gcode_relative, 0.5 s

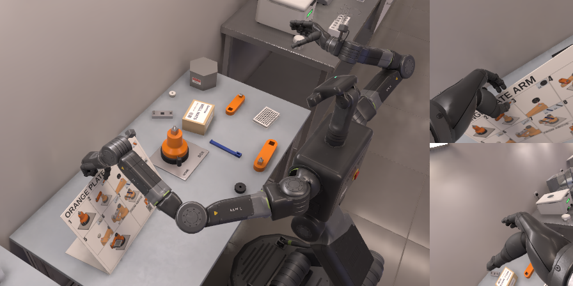R 346 -286 561, 84 48 -26, 53 -82 21, 96, tips 15 -12 123, 21 106 124, 4 106 125, -13 107 122, -28 104 102. L 622 488 257, 0 0 -100, -98 -18 0, 31, tips 15 -23 124, 25 -69 125, 7 -69 125, -10 -41 62, -21 -40 56. Base. Camera -180 1054 1423, 36 -59 -73, -81 -58 7

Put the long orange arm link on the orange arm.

T2 G91 G1 X-0.3 Y-0.2 Z9.3 A0.0 B0.0 C0.0 S29.8
T2 M100 (middle) -1.3 0.4 0.0
T2 M100 (ring) 0.1 0.4 1.9
T2 M100 (little) -0.5 0.1 3.3
